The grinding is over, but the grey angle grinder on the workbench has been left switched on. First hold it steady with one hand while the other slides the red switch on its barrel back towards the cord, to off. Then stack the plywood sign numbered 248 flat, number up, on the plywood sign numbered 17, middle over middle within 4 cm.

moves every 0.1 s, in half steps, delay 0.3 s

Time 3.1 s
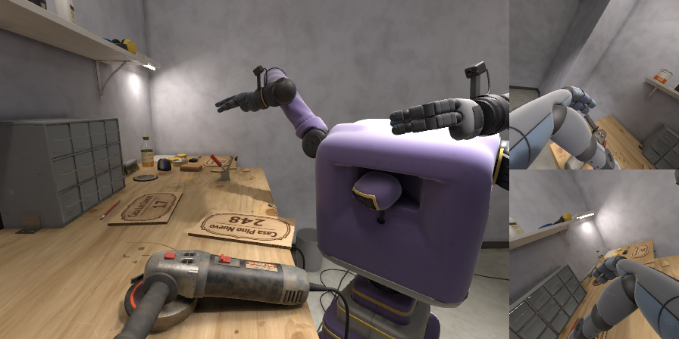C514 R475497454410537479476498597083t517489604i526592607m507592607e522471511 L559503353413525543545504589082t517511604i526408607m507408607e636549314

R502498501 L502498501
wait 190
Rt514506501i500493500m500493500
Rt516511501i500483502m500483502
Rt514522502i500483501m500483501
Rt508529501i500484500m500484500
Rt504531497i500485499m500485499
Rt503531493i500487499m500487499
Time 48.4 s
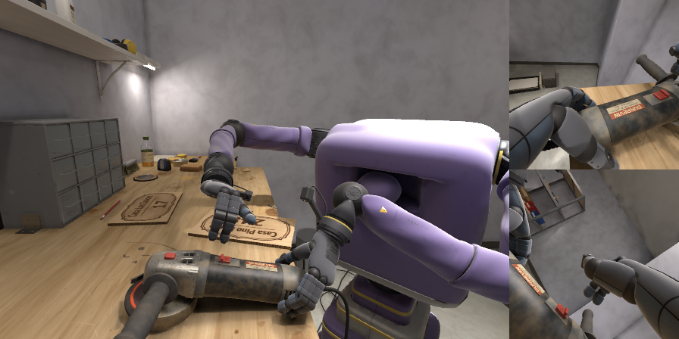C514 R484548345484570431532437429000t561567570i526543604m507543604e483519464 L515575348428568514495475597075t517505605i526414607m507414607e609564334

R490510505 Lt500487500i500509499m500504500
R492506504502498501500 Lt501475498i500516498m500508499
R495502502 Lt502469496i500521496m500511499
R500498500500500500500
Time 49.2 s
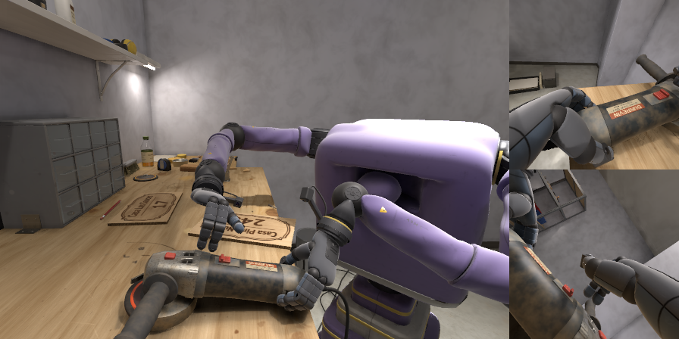C514 R480553346485571431533438429000t561567570i526543604m507543604e483521465 L515575348428568514495475597056t517495606i526423606m507423606e609564334

hold
hold
hold
hold
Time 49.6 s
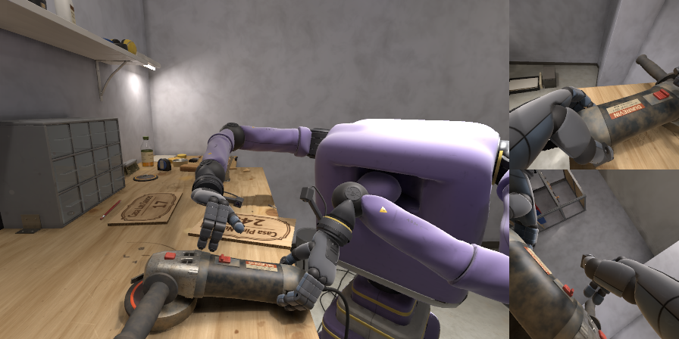C514 R480553346485571431533438429000t561567570i526543604m507543604e483522465 L515575348428568514495475597055t517494606i526423607m507423607e609564334

hold
hold
hold
hold
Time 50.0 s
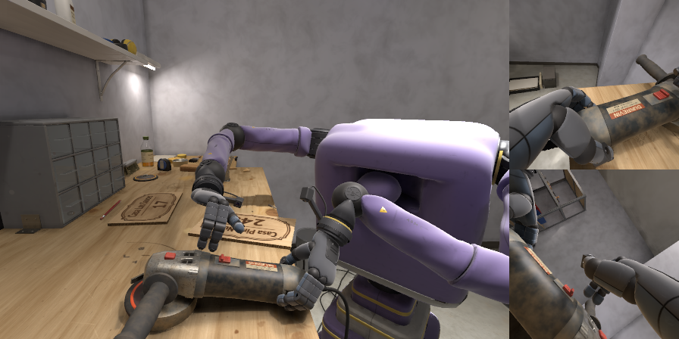C514 R480553346485571431533438429000t561567570i526543604m507543604e483522465 L515575348428568514495475597055t517494606i526423607m507423607e609564334

hold
hold
hold
hold
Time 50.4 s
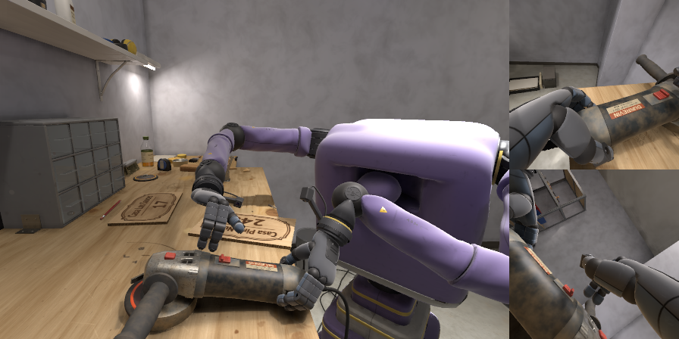C514 R480553346485571431533438429000t561567570i526543604m507543604e483522465 L515575348428568514495475597055t517494606i526423607m507423607e609564334

hold
hold
hold
hold
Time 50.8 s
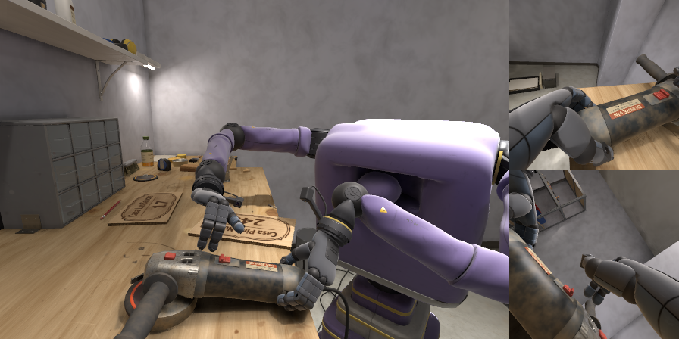C514 R480553346485571431533438429000t561567570i526543604m507543604e483522465 L515575348428568514495475597055t517494606i526423607m507423607e609564334

hold
hold
hold
hold
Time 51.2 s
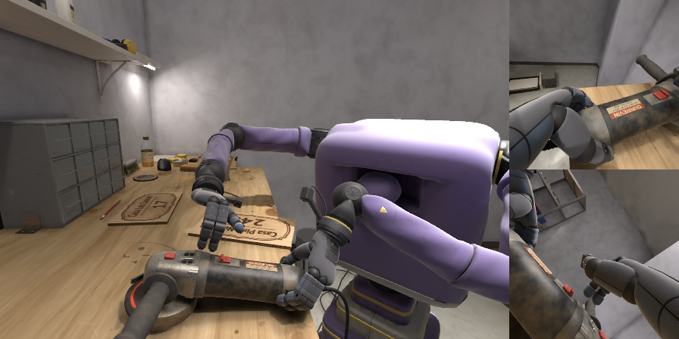C514 R480553346485571431533438429000t561567570i526543604m507543604e483522465 L515575348428568514495475597055t517494606i526423607m507423607e609564334

hold
hold
hold
hold
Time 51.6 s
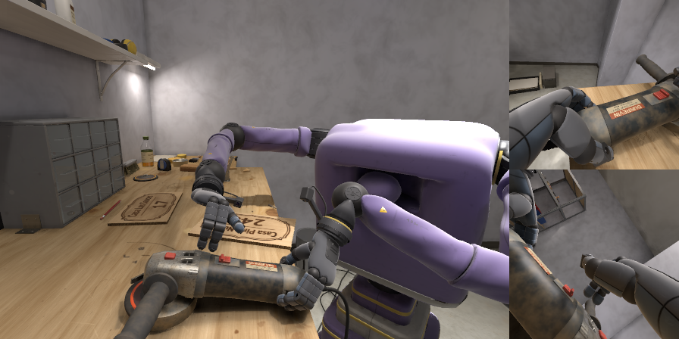C514 R480553346485571431533438429000t561567570i526543604m507543604e483522465 L515575348428568514495475597056t517494606i526423607m507423607e609564334

hold
hold
hold
hold
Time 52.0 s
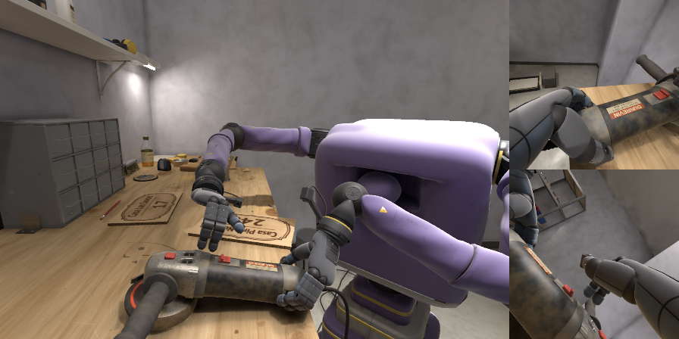C514 R480553346485571431533438429000t561567570i526543604m507543604e483522465 L515575348428568514495475597055t517494606i526423607m507423607e609564334

hold
hold
hold
hold
